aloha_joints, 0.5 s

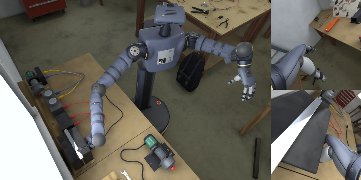R joints 56 60 -57 53 -121 108 -24, 453 -629 62, 15 -6 -99, -97 -22 -14, 9, tips 13 33 124, 25 55 125, 7 58 125, -10 44 56, -22 42 51. L joints 99 32 -55 88 65 -107 45, 586 173 460, 0 0 -100, -100 0 0, 96, tips 15 12 123, 21 -106 124, 4 -106 125, -13 -107 122, -28 -104 102. Torso joints 756. Base. Camera 962 -594 1248, -56 26 -79, 36 93 5
[1.733, 0.553, -0.957, 1.537, 1.132, -1.872, 0.789, 1.00, 0.015, 0.012, 0.123, 0.021, -0.106, 0.124, 0.004, -0.106, 0.125, -0.013, -0.107, 0.122, -0.028, -0.104, 0.102, 0.985, 1.054, -0.988, 0.924, -2.105, 1.889, -0.413, 0.09, 0.013, 0.033, 0.124, 0.025, 0.055, 0.125, 0.007, 0.058, 0.125, -0.010, 0.044, 0.056, -0.022, 0.042, 0.051, 0.756, 0.000, 0.000, 0.000]

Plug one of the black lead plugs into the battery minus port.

[1.735, 0.547, -0.960, 1.533, 1.130, -1.873, 0.791, 1.00, 0.015, 0.012, 0.123, 0.021, -0.106, 0.124, 0.004, -0.106, 0.125, -0.013, -0.107, 0.122, -0.028, -0.104, 0.102, 0.969, 1.080, -0.971, 0.939, -2.090, 1.846, -0.417, 0.00, 0.019, 0.065, 0.110, 0.020, 0.039, 0.118, 0.005, 0.045, 0.118, -0.010, 0.043, 0.056, -0.022, 0.042, 0.050, 0.756, 0.000, 0.000, 0.000]
